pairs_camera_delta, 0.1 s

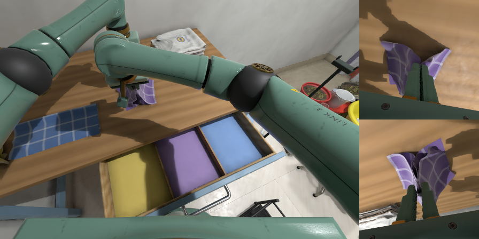R -160 -117 515, -11 9 99, -97 20 -13, 10. L -194 -211 579, 0 53 85, 96 -24 15, 2. Base. Head 0 57. Camera 1276, 0 -54 -84

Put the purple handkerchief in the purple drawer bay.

R: position x=+1 y=-7 z=-14 rotation rx=-0.5 ry=+0.2 rz=-0.7 grip=-4 | L: position x=+0 y=-7 z=-13 rotation rx=-0.4 ry=-0.3 rz=-0.5 grip=+1
